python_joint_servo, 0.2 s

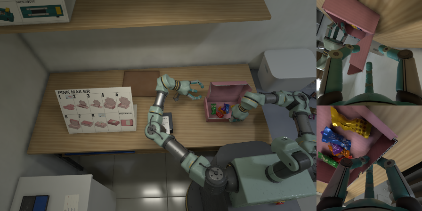R joints 81 21 -74 118 -138 124 53, 406 -26 44, 5 11 -99, -100 2 -5, 0, tips 0 -8 145, 4 5 145, -5 4 145. L joints 75 43 -59 72 -82 96 49, 573 159 137, -4 -87 -50, 61 38 -70, 51, tips 0 34 146, 29 -17 147, -29 -17 146. Torso joints 248. Base. Camera -106 439 1192, 50 -2 -86, -11 -99 -4
right.servo_j([1.415, 0.371, -1.288, 2.065, -2.405, 2.156, 0.920])
right.gripper.move(0.000)
right.move_thumb(0.000, -0.008, 0.145)
right.move_index(0.004, 0.005, 0.145)
right.move_middle(-0.005, 0.004, 0.145)
left.servo_j([1.303, 0.747, -1.032, 1.256, -1.422, 1.672, 0.855])
left.gripper.move(0.051)
left.move_thumb(0.000, 0.034, 0.146)
left.move_index(0.029, -0.017, 0.147)
left.move_middle(-0.029, -0.017, 0.146)
torso.move(0.248)
base.move(0.000, 0.000, 0.000)

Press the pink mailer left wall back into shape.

right.servo_j([1.448, 0.368, -1.273, 2.049, -2.374, 2.179, 0.904])
left.servo_j([1.262, 0.857, -1.029, 1.499, -1.431, 1.596, 1.216])
left.gripper.move(0.028)
left.move_thumb(0.000, 0.021, 0.146)
left.move_index(0.017, -0.010, 0.147)
left.move_middle(-0.019, -0.011, 0.147)
